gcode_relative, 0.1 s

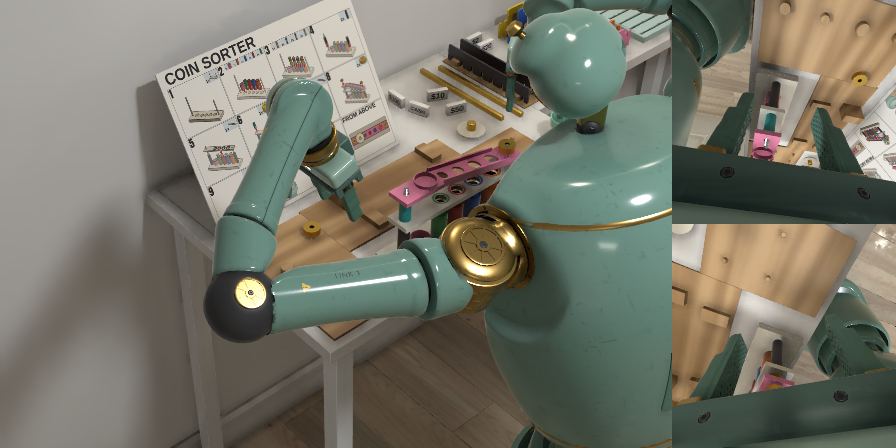R 398 -207 163, -1 1 -100, -81 -59 0, 75. L 373 250 211, 1 -34 -94, 100 0 0, 55. Base. Camera -605 1068 1241, 59 -49 -64, -64 -77 0

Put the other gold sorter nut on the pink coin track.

T1 G91 G1 X3.6 Y-12.1 Z-1.7 A-0.1 B-0.1 C-3.5 S74.8
